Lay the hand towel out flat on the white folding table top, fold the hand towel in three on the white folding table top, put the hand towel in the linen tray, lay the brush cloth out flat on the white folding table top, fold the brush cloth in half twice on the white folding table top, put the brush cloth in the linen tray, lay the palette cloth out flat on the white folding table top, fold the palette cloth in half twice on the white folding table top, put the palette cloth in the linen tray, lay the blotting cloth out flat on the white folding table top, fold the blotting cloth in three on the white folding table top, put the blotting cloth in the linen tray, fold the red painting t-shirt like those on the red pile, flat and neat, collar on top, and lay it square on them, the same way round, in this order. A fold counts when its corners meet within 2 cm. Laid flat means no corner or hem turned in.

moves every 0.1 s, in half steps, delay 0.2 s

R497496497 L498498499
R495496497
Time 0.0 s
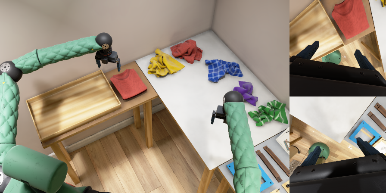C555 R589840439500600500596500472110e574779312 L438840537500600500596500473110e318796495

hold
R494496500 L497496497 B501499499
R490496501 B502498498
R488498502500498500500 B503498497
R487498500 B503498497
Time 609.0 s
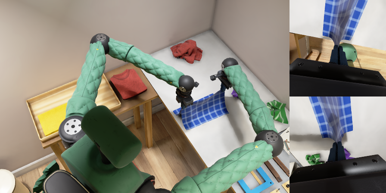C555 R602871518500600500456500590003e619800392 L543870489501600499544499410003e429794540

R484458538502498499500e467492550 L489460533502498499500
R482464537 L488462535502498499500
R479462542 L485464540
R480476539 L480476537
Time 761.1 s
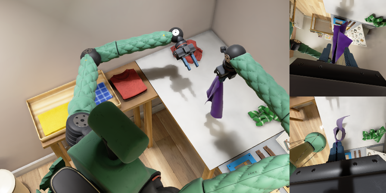C555 R584798478492598515589500546002e633745350 L558831526544537418588500547040e411823540

hold
hold
hold
hold
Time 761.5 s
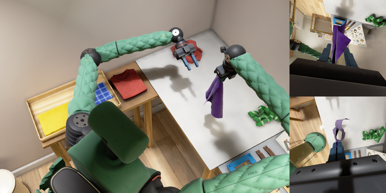C555 R584798478492598515589500546002e633745350 L558831526544537418588500547040e411823540

hold
hold
hold
hold
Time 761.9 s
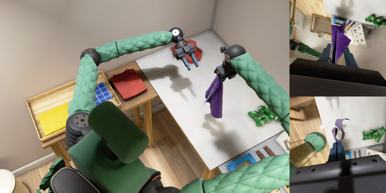C555 R584798478492598515589500546002e633745350 L558831526544537418588500547040e411823540

hold
hold
hold
hold
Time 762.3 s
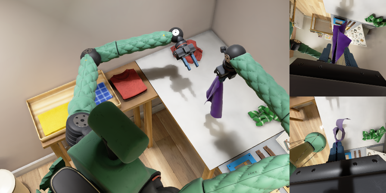C555 R584798478492598515589500546002e633745350 L558831526544537418588500547040e411823540

hold
hold
hold
hold
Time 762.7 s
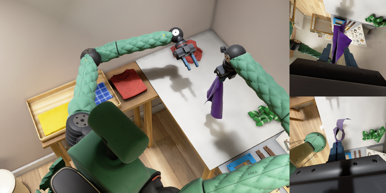C555 R584798478492598515589500546002e633745350 L558831526544537418588500547040e411823540

hold
hold
hold
hold
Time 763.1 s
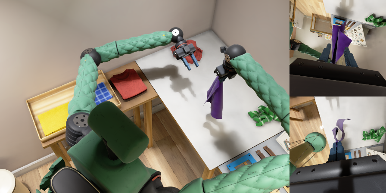C555 R584798478492598515589500546002e633745350 L558831526544537418588500547040e411823540

hold
hold
hold
hold
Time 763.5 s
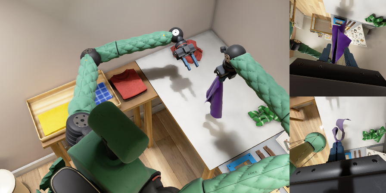C555 R584798478492598515589500546002e633745350 L558831526544537418588500547040e411823540

hold
hold
hold
hold
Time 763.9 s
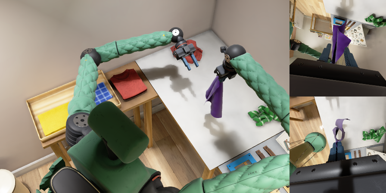C555 R584798478492598515589500546002e633745350 L558831526544537418588500547040e411823540

hold
hold
hold
hold
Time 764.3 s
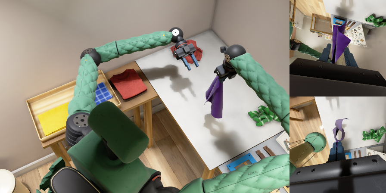C555 R584798478492598515589500546002e633745350 L558831526544537418588500547040e411823540

hold
hold
hold
R505498496500490500500 L503496491497498505504
R510498499500480500500e504514513 L507496483494496508500
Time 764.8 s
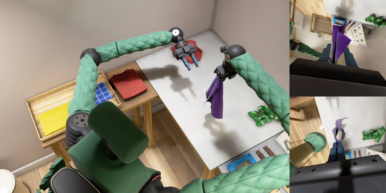C555 R584798478492598515589500546002e633745350 L558831526544537418588500547040e411823540

R513496500501476502500 L511496480495494510500
R511494501500476500500 L511496480495494510503
R511496501500474500500 L509498481493494511500
R511498501500474500500 L507498481492494509504
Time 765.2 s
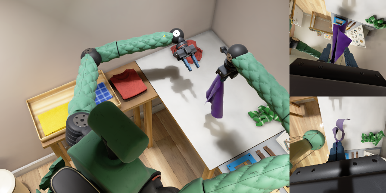C555 R585798478490598514583501556002e634746351 L559831523544537418587505549040e412822540

R511500501500476500500 L509498481494494508500
R511498501500476500500e501514518 L511496480495494510500
R510496499500476500500 L509496481493496511500
R510496499502476499500 L509498481493494511500
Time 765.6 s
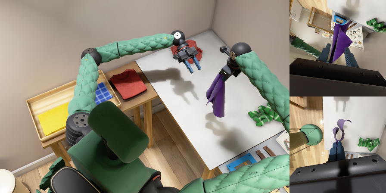C555 R587798479487598512571501570002e635750352 L561831520545536418584514552044e412822540

R511498501502476499500 L509500481495494510500
R513498500500474500500 L509498483495494510503
R511498501500474500500 L511498482493494511500
R511496501500476500500e498512521 L511498480492494509500
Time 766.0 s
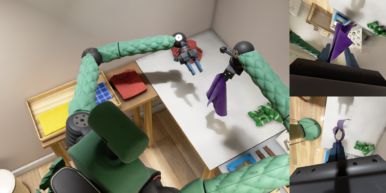C555 R590798480485598510557500582002e635752353 L563831516545535418580523555044e413822540

R511498501500476500500 L510498478494496508500e521500500
R509496502500474500500 L508498479495496510500
R509496502500476500500 L509496483493494511500
R511498501500476500500 L507498483493494511503
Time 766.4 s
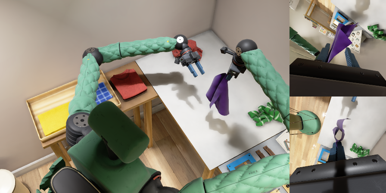C555 R592798481484598506541501591002e635753355 L565832513546534418576532556047e414821541

R511498501500476500500 L506496486496496507500
R511498501502474499500 L505496488497496505500
R511498501502474499500
R511496501500476500500 L500496494
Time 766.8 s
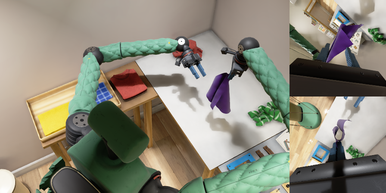C555 R594798482483598503524501597002e635755357 L567831510547534418572539557050e415820541

R509496502500476500500e495510526
R511498501500476500500
R511498501500476500500
R511496501500474500500
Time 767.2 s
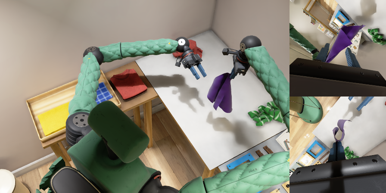C555 R596798483482598500506501600002e636757359 L567831509547534419571540558050e415820541

R511496501500474500500
R511496503500476500500
R511498503500476500500e495508525
R509498502502474499500
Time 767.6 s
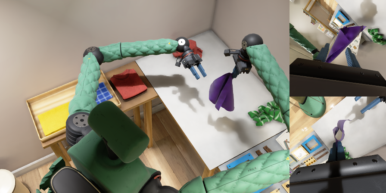C555 R599798484482598497487501599002e635758361 L567831509547534419571540558050e415820541

R509496502502476499500
R511498501500476500500
R513498500500476500500
R511498501500476500500
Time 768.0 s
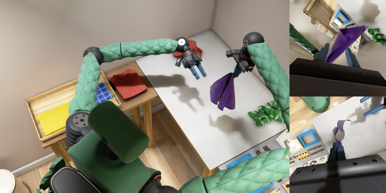C555 R601798485483598494469500595002e635759363 L567831509547534419571540558050e415820541

R510498499500474500500
R510498499499474498500e493506525
R510498499500474500500
R508496500500478500500
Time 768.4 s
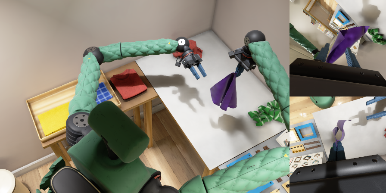C555 R603798486484598491453501588002e635761366 L567831509547534419571540558050e415820541

R506498498500488500500
hold
R501498498502498499500
hold
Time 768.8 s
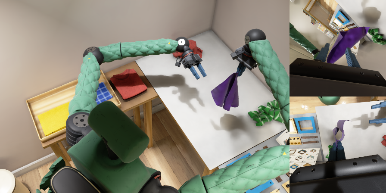C555 R605798486486598489440501580002e634761367 L567831509547534419571540558050e415821541

hold
hold
hold
R501498496
